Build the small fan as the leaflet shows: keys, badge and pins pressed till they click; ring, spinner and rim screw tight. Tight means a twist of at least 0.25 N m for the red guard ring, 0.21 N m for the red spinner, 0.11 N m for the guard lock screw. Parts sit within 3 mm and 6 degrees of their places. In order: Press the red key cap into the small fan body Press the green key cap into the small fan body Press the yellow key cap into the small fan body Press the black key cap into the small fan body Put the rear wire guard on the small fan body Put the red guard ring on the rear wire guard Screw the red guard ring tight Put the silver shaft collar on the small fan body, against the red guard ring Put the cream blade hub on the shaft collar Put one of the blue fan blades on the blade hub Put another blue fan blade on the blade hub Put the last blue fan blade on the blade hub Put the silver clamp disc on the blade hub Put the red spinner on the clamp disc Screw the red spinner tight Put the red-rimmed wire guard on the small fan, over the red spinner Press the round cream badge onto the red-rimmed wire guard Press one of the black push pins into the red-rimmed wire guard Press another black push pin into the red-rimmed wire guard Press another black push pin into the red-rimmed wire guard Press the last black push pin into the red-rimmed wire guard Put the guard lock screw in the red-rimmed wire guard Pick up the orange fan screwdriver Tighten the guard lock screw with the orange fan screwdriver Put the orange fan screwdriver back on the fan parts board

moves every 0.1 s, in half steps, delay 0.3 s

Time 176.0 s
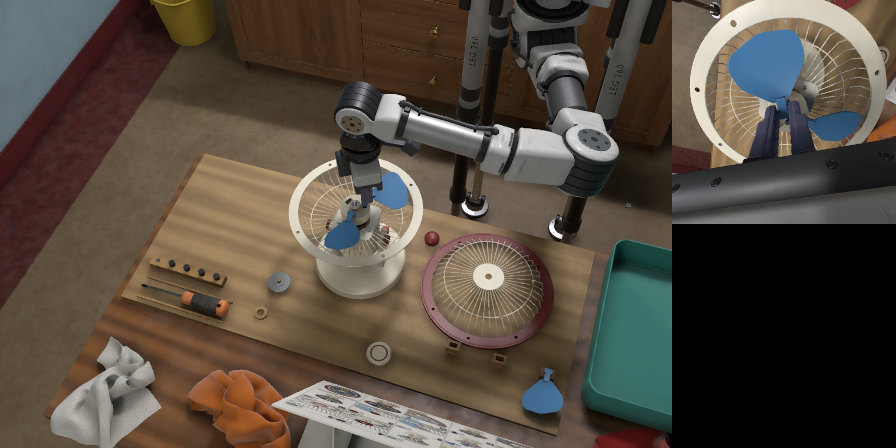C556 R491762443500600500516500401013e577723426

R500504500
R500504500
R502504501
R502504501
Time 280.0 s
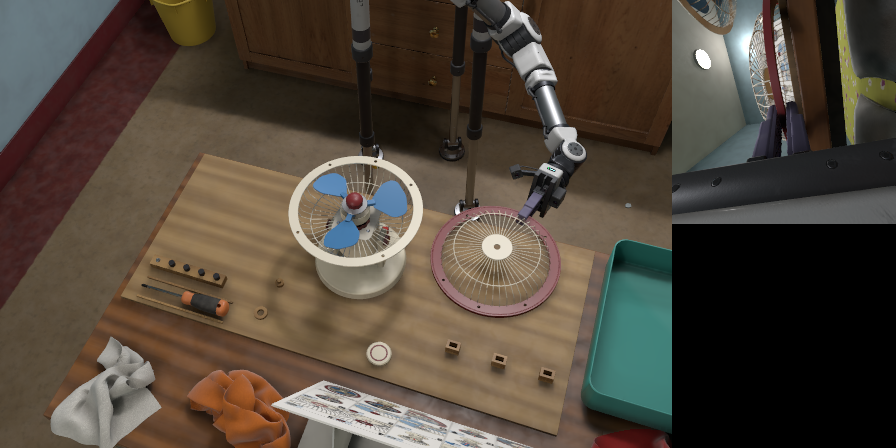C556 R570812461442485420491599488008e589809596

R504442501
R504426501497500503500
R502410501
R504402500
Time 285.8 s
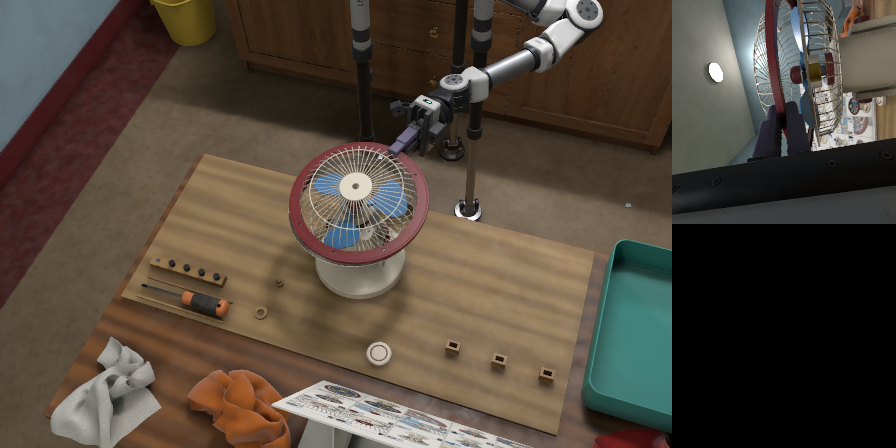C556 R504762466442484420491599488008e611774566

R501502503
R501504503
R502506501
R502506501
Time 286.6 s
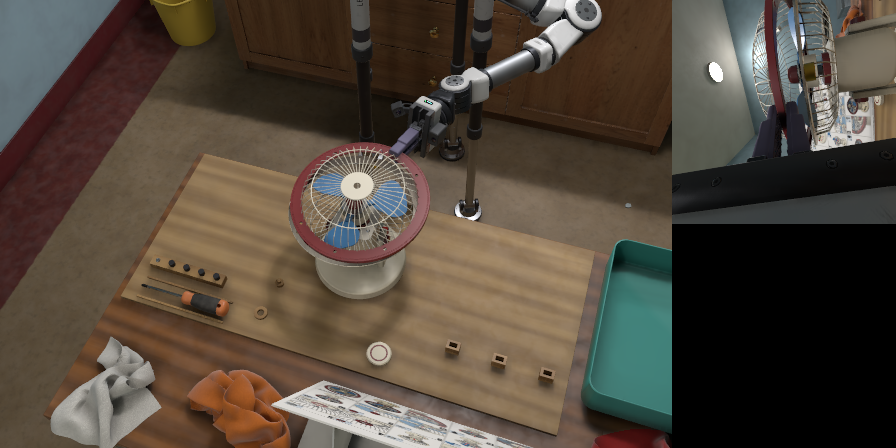C556 R504763467442484420491599487008e611776568

hold
hold
hold
R499498502500500500514
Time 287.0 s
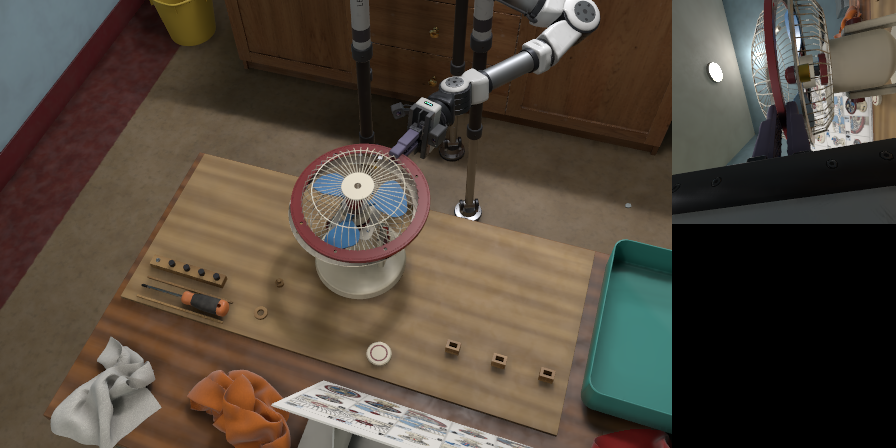C556 R504765467442484420491599487008e610777569

R501498503500500500507
R501496503
R503496503
R505496508
R509498512
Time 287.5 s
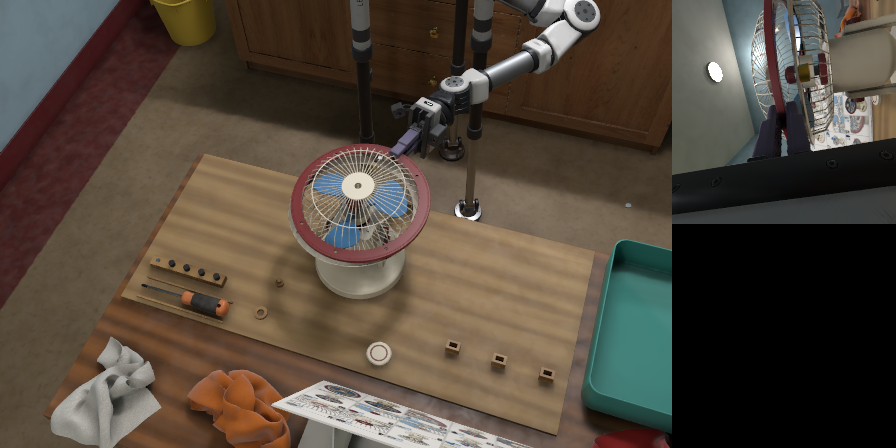C556 R504764467442485420491599488012e610776569

R509502512
R509506512
R509508512
R507510511
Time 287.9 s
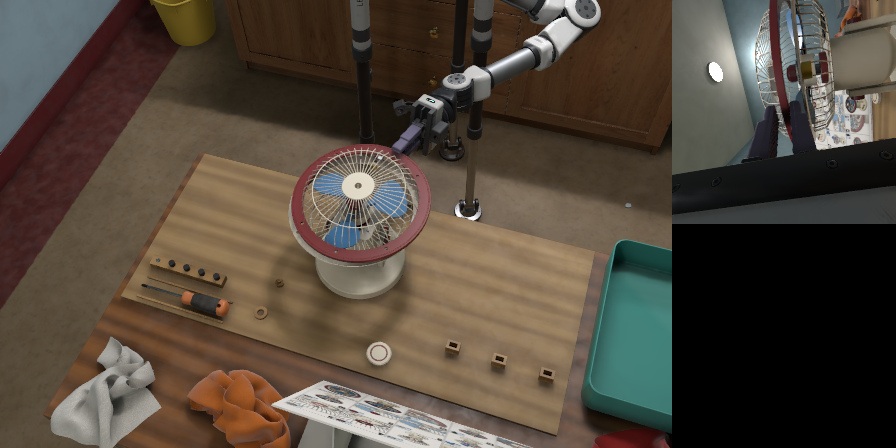C556 R506764469442484420491599487015e611776572

R510510514
R514508520500500500515
R517506523
R515504523
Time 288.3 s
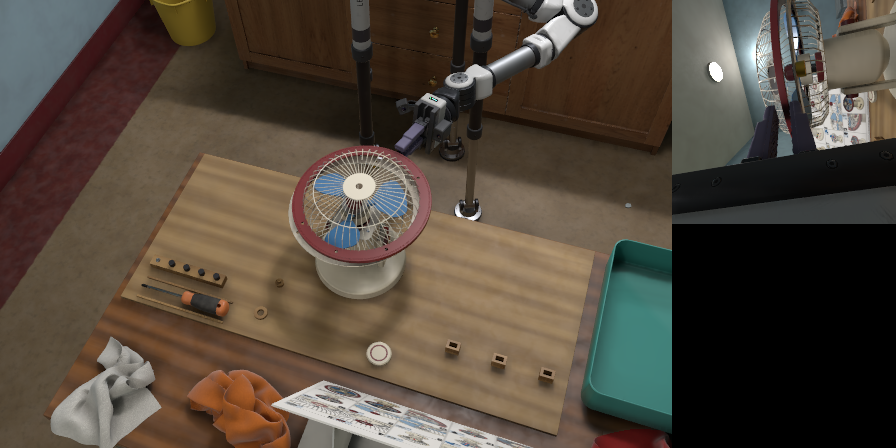C556 R508766472442484420491599487015e611779577

R508504514
hold
hold
hold
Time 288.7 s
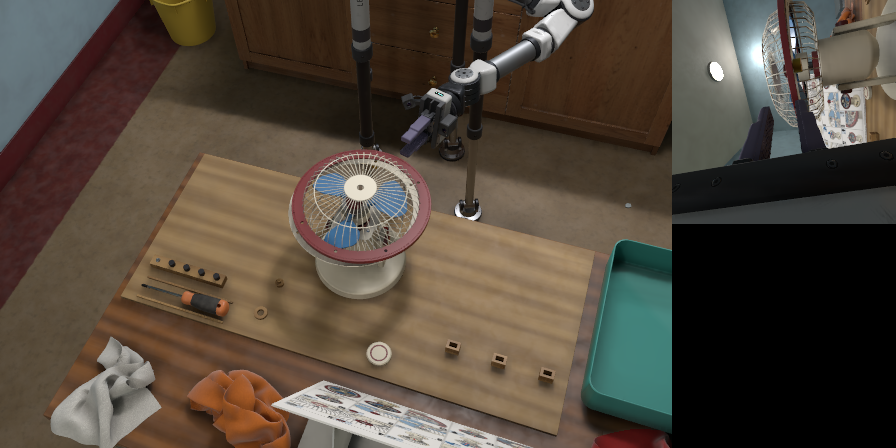C556 R510767476442484420491599487030e610781585

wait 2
Re496510505
Re487528512
Re479538516
Re479536516
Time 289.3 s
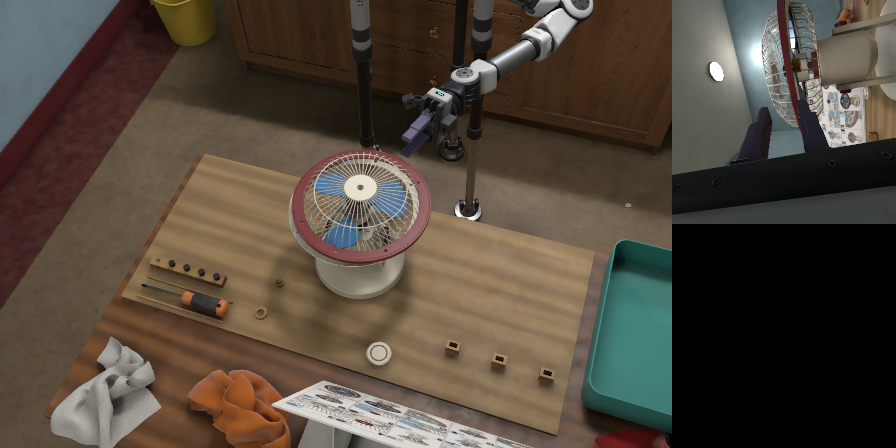C556 R510767476442484420491599487030e610782585

R500500500e480532514
Re481528510
Re483526511
Re483524511
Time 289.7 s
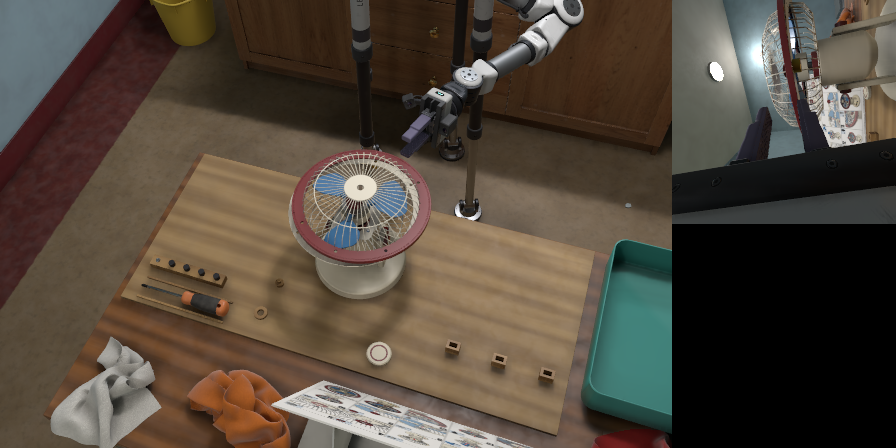C556 R511767476442484420491599487030e606789588

Re482524508
Re484522509
Re482522508
Re483522506
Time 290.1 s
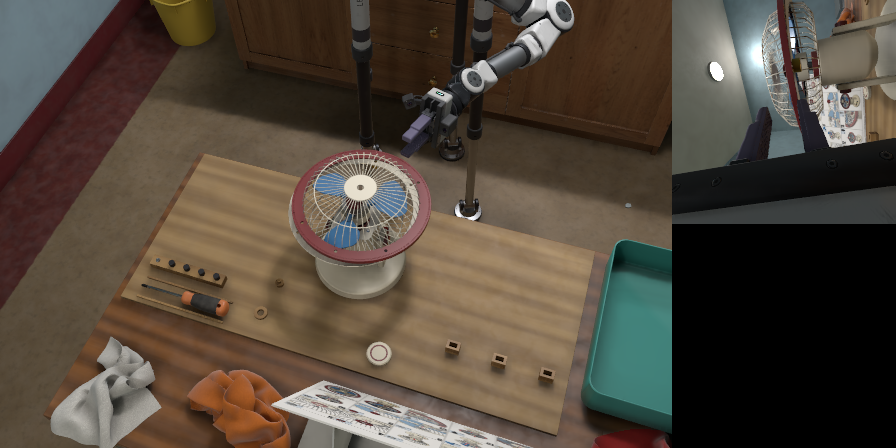C556 R511767476442484420491599487030e602794590

R504496500503500497500
R506490500511500493500
R512482502523500485500
R518474502532500476500e580364455
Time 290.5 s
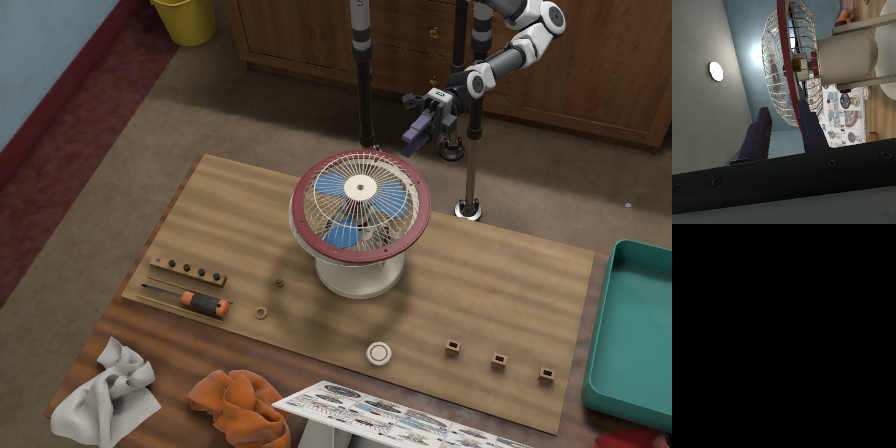C556 R511767476442485420491599488030e600798591

R525466501544500467500e586316446
R529462502550500463500e566294448
R526462505550500463500e537308452
R525464507549500465470e509314459
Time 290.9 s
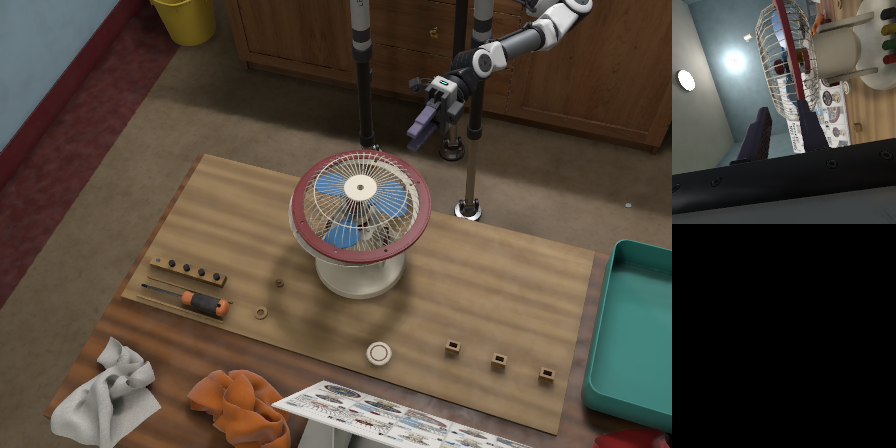C556 R515762476442514420508599511030e615771583

R526466505552500464500e492318463
R528468506552500464500
R524470505554500464500
R524470505554500464500
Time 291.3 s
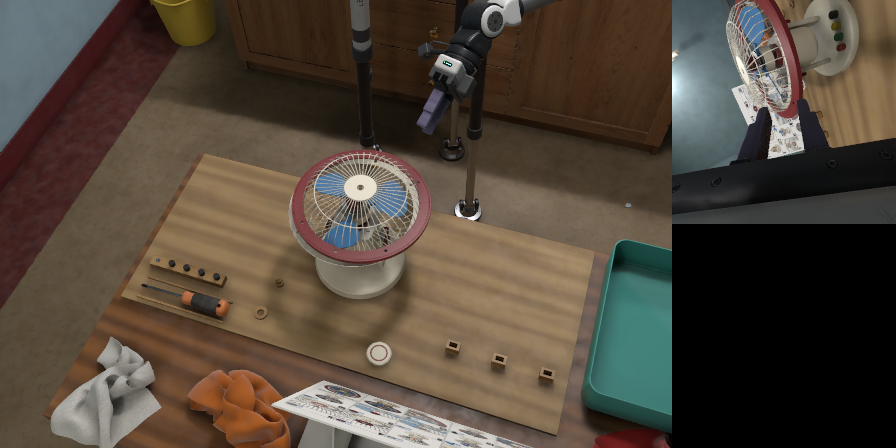C556 R521754477452557433534582545030e618730573

R523472502554500462500e454442411
R523474502552500462500e452482388
R523478502552500464500e447492389
R521478501549498465500e441470412
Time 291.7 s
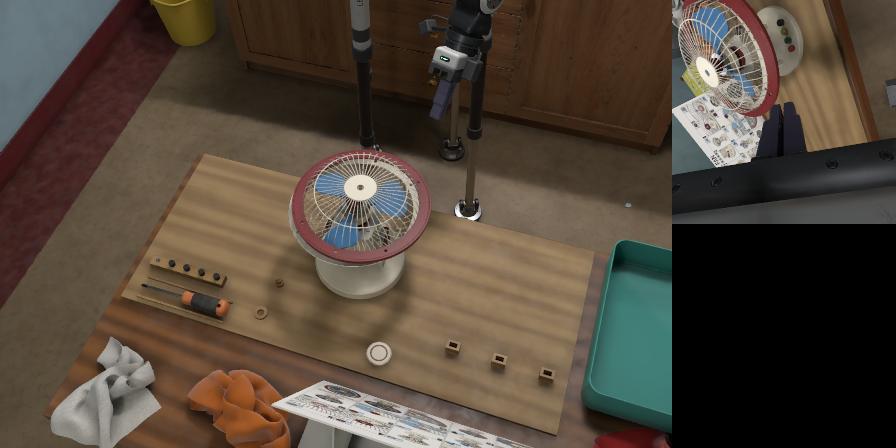C556 R526747478472588461552548571000e609709560

R517482500538498471500e446462439
R513488500527500480500e462470465
R508496501514500490500
hold
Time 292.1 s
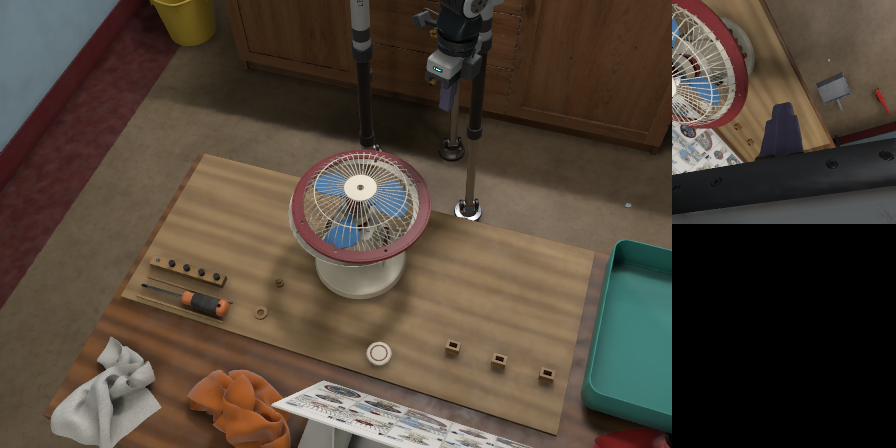C556 R530742478495600493559508580000e598704541

hold
hold
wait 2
R501502498
hold
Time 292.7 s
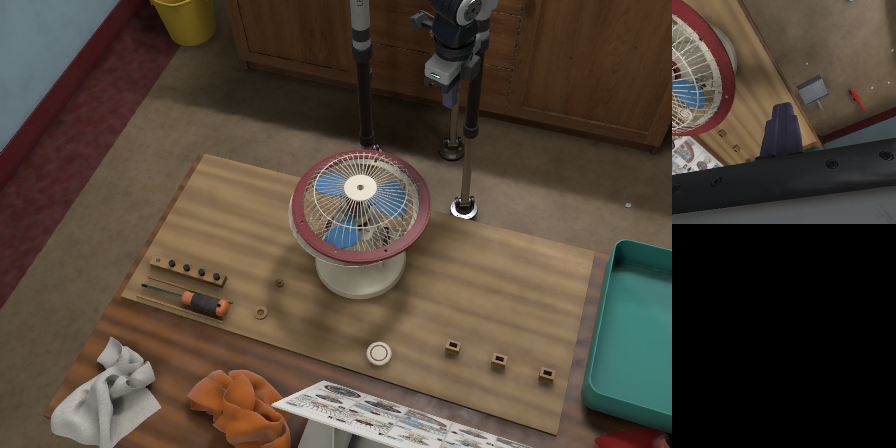C556 R531741478500600499559501580000e595702539

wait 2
B504497500
B512491500
B523482500
R498504495501500498500 B533474500
B540467500
